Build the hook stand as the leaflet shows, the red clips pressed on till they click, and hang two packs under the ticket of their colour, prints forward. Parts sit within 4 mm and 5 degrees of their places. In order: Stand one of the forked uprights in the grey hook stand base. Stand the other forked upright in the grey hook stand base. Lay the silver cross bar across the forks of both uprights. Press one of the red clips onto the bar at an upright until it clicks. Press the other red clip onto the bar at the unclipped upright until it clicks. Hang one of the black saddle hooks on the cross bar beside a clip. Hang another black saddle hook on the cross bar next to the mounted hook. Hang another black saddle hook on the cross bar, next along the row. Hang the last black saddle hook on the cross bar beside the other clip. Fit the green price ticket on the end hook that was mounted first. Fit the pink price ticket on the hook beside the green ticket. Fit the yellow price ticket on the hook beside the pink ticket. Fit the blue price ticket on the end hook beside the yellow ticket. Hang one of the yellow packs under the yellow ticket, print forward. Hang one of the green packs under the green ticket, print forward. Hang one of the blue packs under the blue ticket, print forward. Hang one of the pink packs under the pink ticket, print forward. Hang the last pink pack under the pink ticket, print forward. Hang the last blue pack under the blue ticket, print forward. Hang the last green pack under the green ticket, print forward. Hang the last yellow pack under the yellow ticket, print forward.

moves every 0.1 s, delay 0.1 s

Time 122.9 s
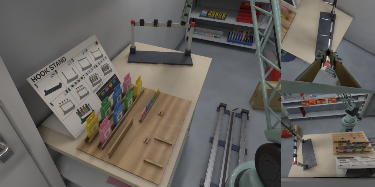C540 R572606551486599501507500600014e597510433

R500506500
R500506500
R500506500
R500506500
R500505500
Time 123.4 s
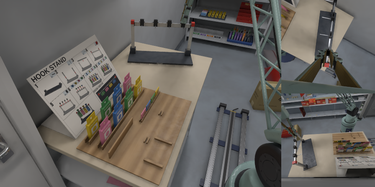C540 R572609551486599501507500600014e597510433

R500505500
hold
R500500500
hold
hold
hold
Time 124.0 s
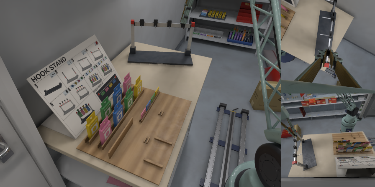C540 R572609551486599501507500600014e597510433

hold
hold
R500501500500500500514
R500501500500500500510
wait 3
R500499500
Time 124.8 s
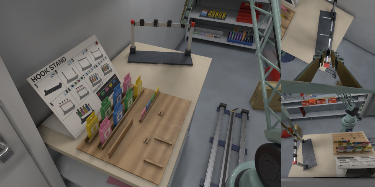C540 R572609551486599501507500600024e597510433

R500496500
R500491500
R499487497
R497485492
R492485481500500500490
